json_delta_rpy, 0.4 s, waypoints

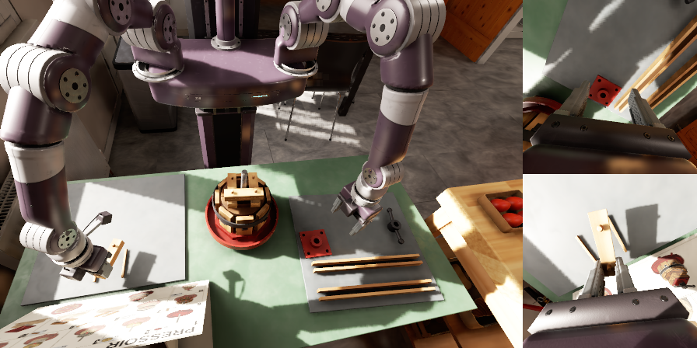R 470 -380 67, 0 0 -100, 35 94 0, 23. L 453 279 130, 0 0 -100, 94 33 0, 70. Base. Camera 724 -72 760, -58 18 -80, 18 98 9

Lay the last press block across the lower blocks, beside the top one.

{"right": {"position": {"x": -62.0, "y": 111.3, "z": 81.2}, "rotation": {"roll": -0.1, "pitch": -0.1, "yaw": -24.6}, "grip": 0.00}, "left": {"position": {"x": -0.4, "y": 0.7, "z": 0.0}, "rotation": {"roll": -0.1, "pitch": 0.0, "yaw": 0.0}}}
